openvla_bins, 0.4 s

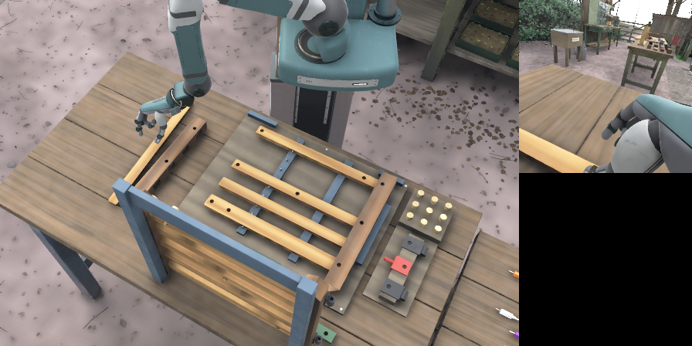R -325 -110 1641, -24 84 48, -89 -39 24, 26, tips 14 19 124, 15 75 125, 6 44 74. Base. Camera 1397, 0 -53 -85

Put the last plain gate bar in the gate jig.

128 128 128 128 128 128 70 128 128 128 128 128 128 128 128 128 149 128 126
